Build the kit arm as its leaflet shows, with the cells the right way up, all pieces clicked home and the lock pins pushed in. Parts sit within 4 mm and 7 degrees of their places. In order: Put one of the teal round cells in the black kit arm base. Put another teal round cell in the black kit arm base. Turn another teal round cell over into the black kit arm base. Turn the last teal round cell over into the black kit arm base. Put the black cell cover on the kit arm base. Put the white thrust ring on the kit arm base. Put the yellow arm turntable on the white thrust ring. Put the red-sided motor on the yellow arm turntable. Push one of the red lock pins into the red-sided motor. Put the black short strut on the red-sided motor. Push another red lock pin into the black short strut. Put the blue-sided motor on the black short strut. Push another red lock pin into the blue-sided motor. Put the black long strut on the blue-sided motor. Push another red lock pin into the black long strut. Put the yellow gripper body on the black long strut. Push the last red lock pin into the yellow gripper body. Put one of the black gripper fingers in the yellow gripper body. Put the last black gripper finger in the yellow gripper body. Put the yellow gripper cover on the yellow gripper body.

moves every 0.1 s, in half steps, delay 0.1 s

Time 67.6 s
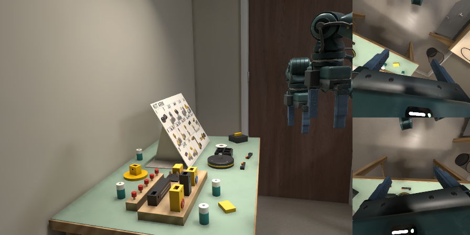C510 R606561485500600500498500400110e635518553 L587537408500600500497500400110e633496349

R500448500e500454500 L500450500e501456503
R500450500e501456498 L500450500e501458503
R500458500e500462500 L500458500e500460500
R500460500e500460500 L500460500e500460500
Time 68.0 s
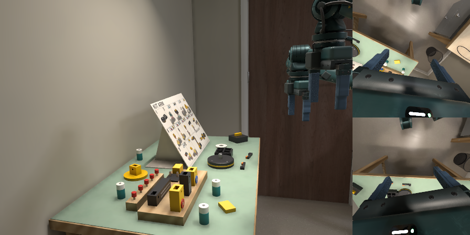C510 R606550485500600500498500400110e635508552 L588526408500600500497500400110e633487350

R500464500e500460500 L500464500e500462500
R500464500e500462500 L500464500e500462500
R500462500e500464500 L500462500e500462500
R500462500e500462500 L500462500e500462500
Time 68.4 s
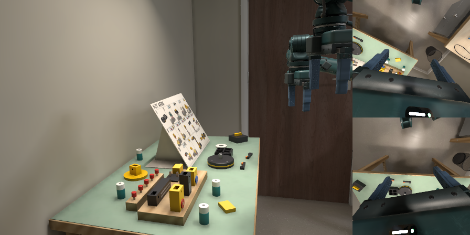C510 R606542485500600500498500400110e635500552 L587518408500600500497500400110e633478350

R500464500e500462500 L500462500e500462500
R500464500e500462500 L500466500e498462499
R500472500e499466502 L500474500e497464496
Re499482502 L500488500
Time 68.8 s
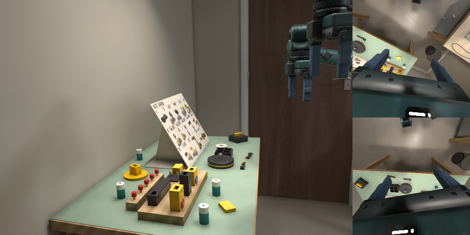C510 R606534485500600500498500400110e635491552 L587510408500600500497500400110e633470350

hold
R500500500
L500496500
hold
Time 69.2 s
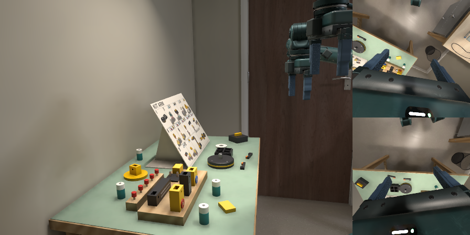C510 R606533485500600500498500400110e635489553 L587510408500600500497500400110e633467349

hold
B502500496
B506501489
B512502479
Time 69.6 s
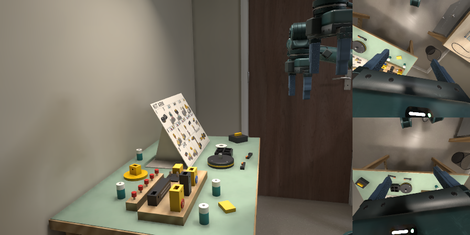C510 R606533485500600500497500400110e635489553 L587509409500600500497500400110e632467350

B517503470
B522504461
B526504453
B530505445
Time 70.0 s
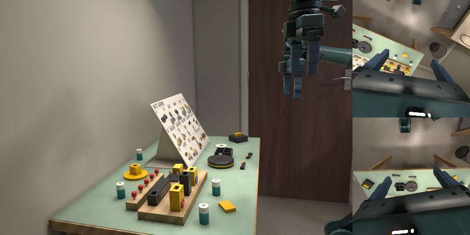C510 R602533493500600500487500401110e638489557 L576509419500600500487500401110e618467355

B534505438
B538505432
B540505428
B542505425
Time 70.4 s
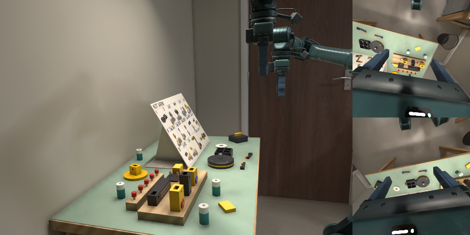C510 R598533510500600500468500405110e645489566 L558509443500600500468500405110e588467371

B544506421
B545506419
B544505419
B544505420
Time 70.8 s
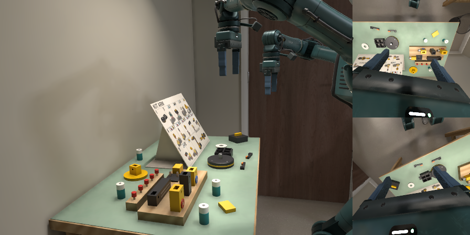C510 R598533532500600500446500416110e656489574 L542509476500600500446500416110e555467398

B544506421
B542506424
B539505430
B536505435
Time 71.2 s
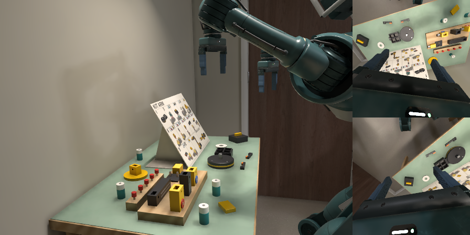C510 R602533553500600500428500430110e670489580 L535509512500600500428500431110e529467434

B533505439
B529504446
B525504454
B521503463
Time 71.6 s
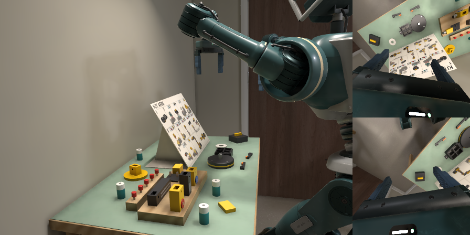C510 R609533567500600500417500444110e681489583 L536509539500600500417500445110e516467464

B516503472
B510502481
B505501491
hold
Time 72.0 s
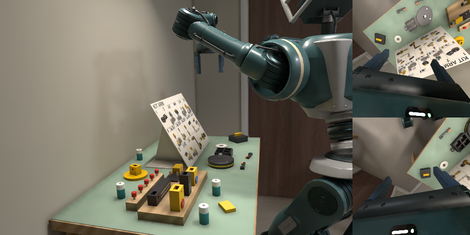C510 R613533574500600500413500451110e686489583 L538509550500600500413500451110e511467480

hold
hold
hold
L498500499500500500460
L484502496504504502460
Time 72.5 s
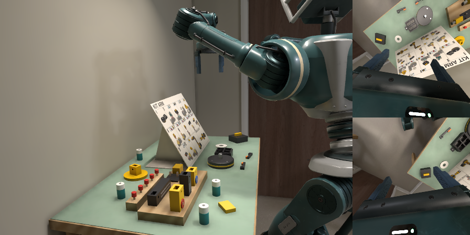C510 R613533573500600500413500451110e687489583 L538509550500600500413500451110e511467481

L465504490508508502460
L437508482512514502460
L416512475514518503460
L407516470518520505467e462534427
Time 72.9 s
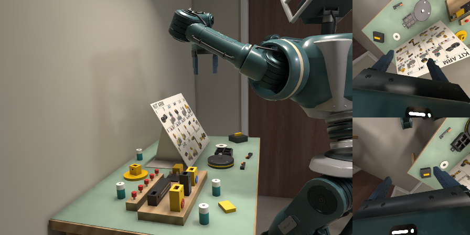C510 R613533574500600500413500451110e687489583 L530510548499600506410501457083e507470475

L406518472519522503500e467538423
L408520473519522503500e471542428
L408522473518522505500
L409526471520522506500
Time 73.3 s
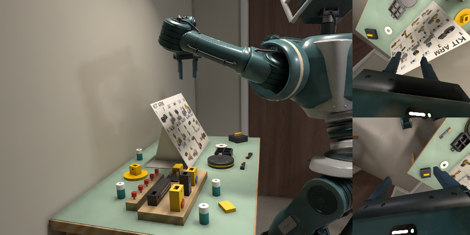C510 R613533573500600500413500451110e687489583 L510514542498598520404504472050e499478459

L410530472520520506500
L414532474518520505500
L412534473518522505500
L414536474518522505500
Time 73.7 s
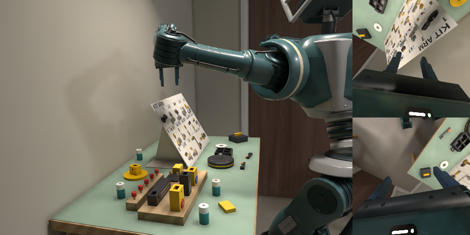C510 R613533573500600500413500451110e687489583 L490520536499594534401503488050e496489445

L418536474518520505500
L436530479514516503500
L457520486510510503500
L480508496
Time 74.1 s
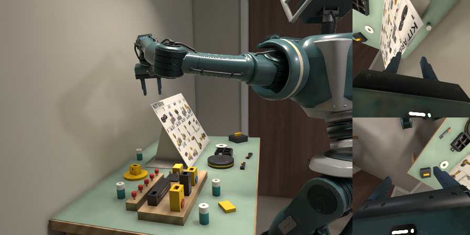C510 R613533573500600500413500451110e687489583 L473527531502589545400501503050e496497437

L494502499
hold
hold
hold
L489510512
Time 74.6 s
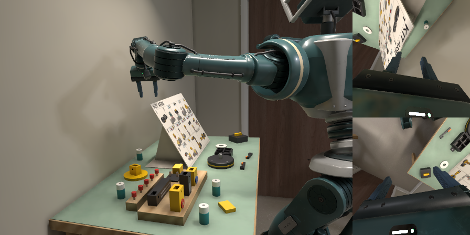C510 R613533574500600500413500451110e687489583 L471529530502588547400500505050e496498436

L475524525e496488528
L457540543500502500500
L445550552
L449564548
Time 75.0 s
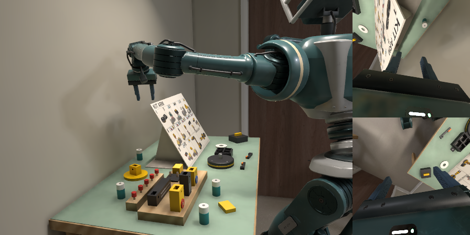C510 R613533574500600500413500451110e686489583 L465533535502588547400500505050e495496442

L460570536
L476578519
L492584507
L497586501e497524505
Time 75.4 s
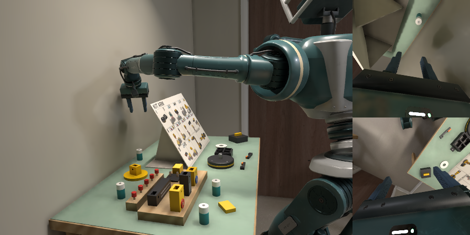C510 R613533574500600500413500451110e686489583 L457548543503588547400500506050e494499453

L498586499e499520506
L500586500
L500586500
L497582501
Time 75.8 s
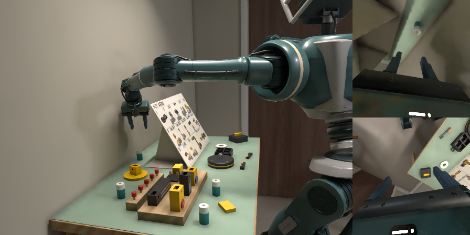C510 R613533574500600500413500451110e686489583 L456567543503588547400500506050e493505454

L493574501
L496554500
L499532502
L500514500
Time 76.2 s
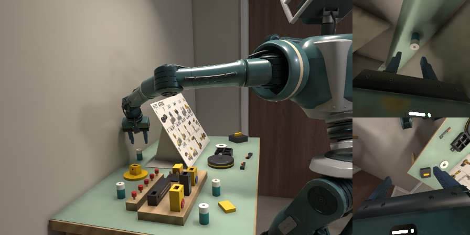C510 R613533574500600500413500451110e686489583 L456583544503588547400500506050e494511458

hold
hold
hold
hold
L495512497
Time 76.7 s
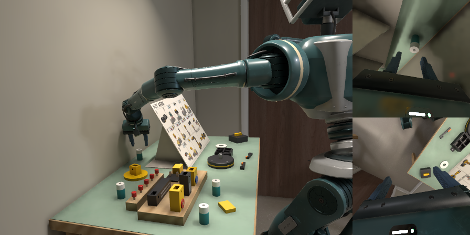C510 R613533574500600500413500451110e686489583 L456585544503588547400500505050e494512458

L492524494
L496530495
L496532498
L497528501
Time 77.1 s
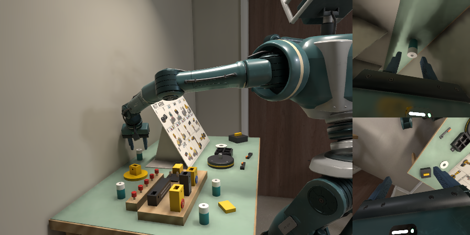C510 R613533573500600500413500451110e686489583 L455589543502588547400500505050e494514459

L499522502499500497460
L500514500499500497460
L498506499499500497460e501496507
L500502500499502497464
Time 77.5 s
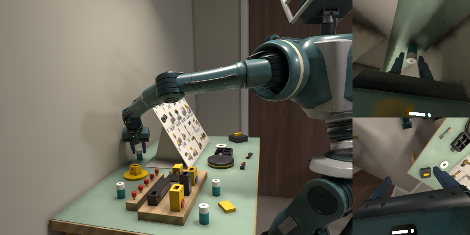C510 R613533574500600500413500451110e686489583 L454593543502588548400499505032e494516460

hold
hold
hold
hold
L499482502
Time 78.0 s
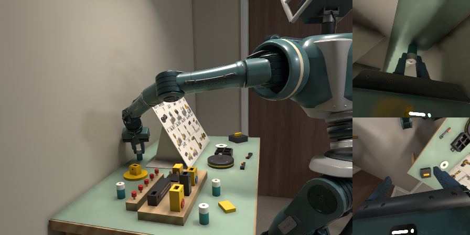C510 R613533573500600500413500451110e686489583 L455593543502588548400500506025e494516460

L499462502
L502436501
L503416499
L505410498
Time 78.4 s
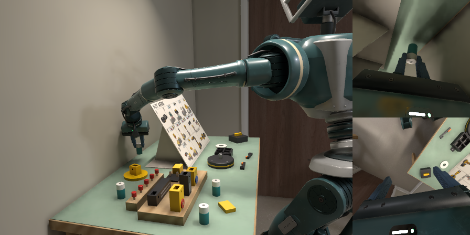C510 R613533574500600500413500451110e687489583 L455584543503588547400500506025e494513458

Re500500500 L505410498e498462478
L504408500e501464480
L502408501e502466488
L500408500
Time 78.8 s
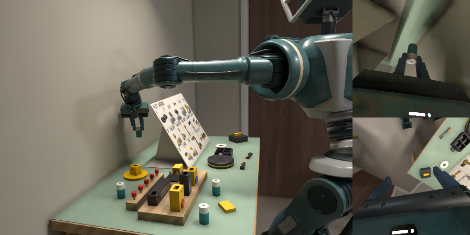C510 R613533574500600500413500451110e686489583 L456564542503588547400500506025e493505453

L500410500
L501410503
L501408503
L500408500
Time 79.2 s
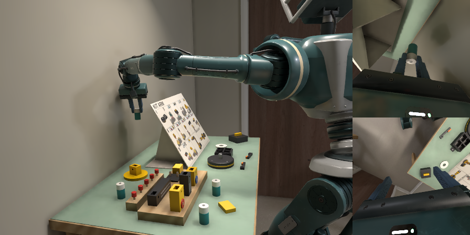C510 R613533574500600500413500451110e686489583 L456544542503588547400500506025e494499452

L500410500e506464510
L500410500
L502412501
L515426497500498500500
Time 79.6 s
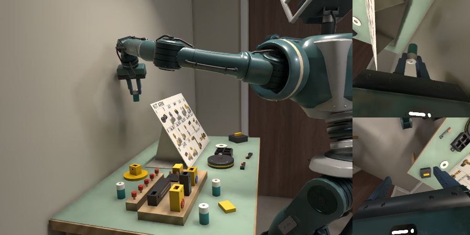C510 R613533574500600500413500451110e686489583 L456524542503588547400500506025e495492454

L533442490
L552468483
L570490479
L580512482
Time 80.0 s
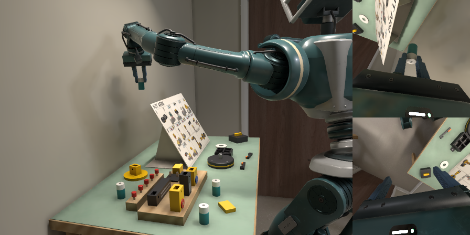C510 R613533574500600500413500451110e686489583 L465514540502588547400500505025e496489451

L586530487e501516451
L589550495e501518460
L588562502e501520469
L588570504
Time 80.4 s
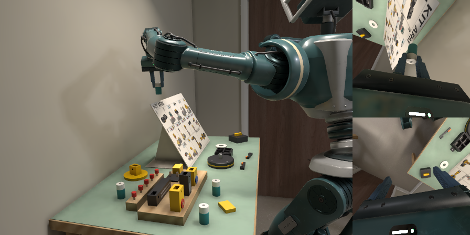C510 R613533573500600500413500451110e686489583 L483522537502588547400499505025e496492441

L588568504
L588568504
L588570504
L588568504
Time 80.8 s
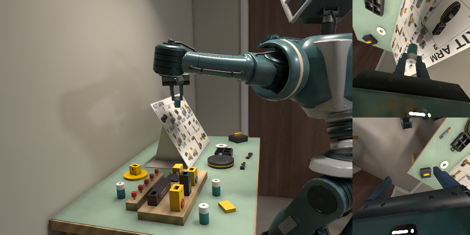C510 R613533574500600500413500451110e687489583 L502537539502588547400500505025e496496438

L590568505e496502520
L588568504e496498529
L588568504e494500537
L588568504e495502552
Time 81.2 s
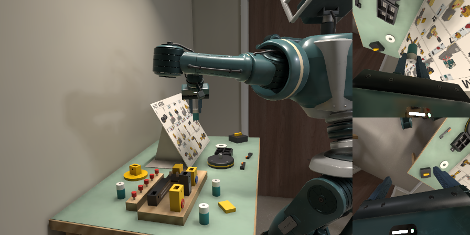C510 R613533573500600500413500451110e686489583 L522552540502588547400500505025e495497442

L587568503e496502562
L588568504
L586566505
L582568503
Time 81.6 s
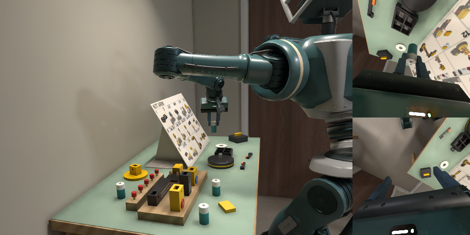C510 R613533573500600500413500451110e686489583 L541567541502588547400500505025e494498456

L572564502
L549558501
L522548501
L505528498
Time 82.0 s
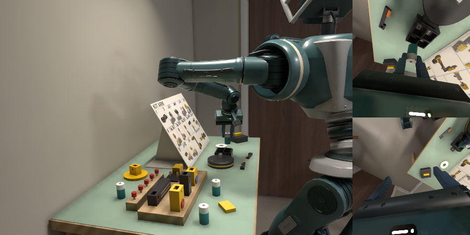C510 R613533574500600500413500451110e686489583 L554581542503588547400500505025e496505473

hold
L500500500
hold
hold
L496504498
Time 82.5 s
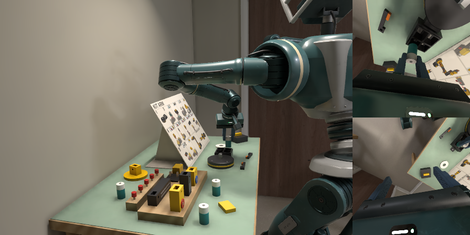C510 R613533574500600500413500451110e686489583 L555583542503588547400500505025e496508474

L496510495503500499500
L497514496e498506495
L498512499e503502504
L500510500
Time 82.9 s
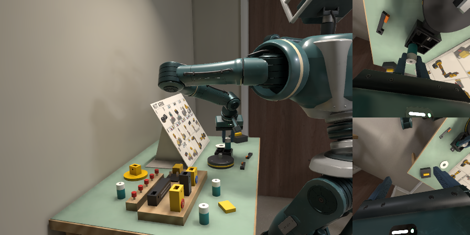C510 R613533573500600500413500451110e686489583 L554585541503588548400501505025e496509473

L501510498
hold
hold
L499508502
